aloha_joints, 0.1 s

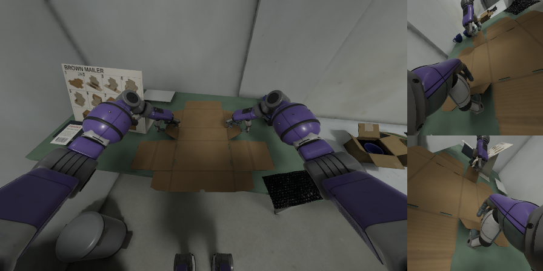R joints 63 24 -28 59 72 -74 -64, 578 -161 872, 3 6 -100, 34 94 6, 23, tips 17 21 105, 16 74 108, 6 43 75, -10 40 66. L joints 65 27 -34 58 77 -72 -65, 579 168 873, 3 -6 -100, -34 94 -7, 23, tips 17 -20 105, 17 -74 107, 6 -44 75, -10 -40 66. Torso joints 484. Base. Head 0 51. Camera 132 0 1371, 64 0 -77, 0 -100 0
[1.132, 0.465, -0.590, 1.014, 1.351, -1.255, -1.133, 0.24, 0.017, -0.020, 0.105, 0.017, -0.074, 0.107, 0.006, -0.044, 0.075, -0.010, -0.040, 0.066, 1.097, 0.417, -0.493, 1.034, 1.253, -1.297, -1.120, 0.24, 0.017, 0.021, 0.105, 0.016, 0.074, 0.108, 0.006, 0.043, 0.075, -0.010, 0.040, 0.066, 0.484, 0.000, 0.000, 0.000, 0.000, 0.884]

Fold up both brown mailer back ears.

[1.136, 0.439, -0.603, 1.041, 1.331, -1.246, -1.080, 0.22, 0.019, -0.022, 0.104, 0.017, -0.074, 0.107, 0.006, -0.044, 0.075, -0.010, -0.040, 0.066, 1.101, 0.387, -0.508, 1.057, 1.233, -1.286, -1.070, 0.23, 0.019, 0.023, 0.104, 0.016, 0.074, 0.107, 0.006, 0.044, 0.075, -0.010, 0.040, 0.066, 0.483, 0.000, 0.000, 0.000, 0.001, 0.884]
